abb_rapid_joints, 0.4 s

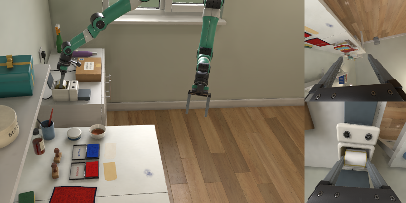R joints 59 52 9 -4 -48 16, 248 -639 105, 7 -22 -97, 96 29 0, 64. L joints 0 12 94 0 -49 0, 534 200 257, 84 0 -54, 0 100 0, 80. Torso joints 529. Base. Camera 1762 169 1169, -80 -12 -58, -19 98 6
T_ROB_R: MoveAbsJ [59.1,51.9,9.1,-4.2,-47.8,16.4], vmax, fine, tool0;
T_ROB_R: g_MoveTo 63.8;
T_ROB_L: MoveAbsJ [0.0,11.8,94.3,0.0,-48.8,0.0], vmax, fine, tool0;
T_ROB_L: g_MoveTo 80.0;
Set_torso [529.3];
Set_base [0.0,0.0,0.0];

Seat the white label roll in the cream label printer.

T_ROB_R: MoveAbsJ [59.2,51.0,11.3,-4.0,-49.1,16.2], vmax, fine, tool0;
T_ROB_R: g_MoveTo 57.9;
T_ROB_L: MoveAbsJ [0.0,11.8,94.4,0.0,-48.9,-0.1], vmax, fine, tool0;
Set_torso [523.3];
Set_base [0.0,0.1,0.0];
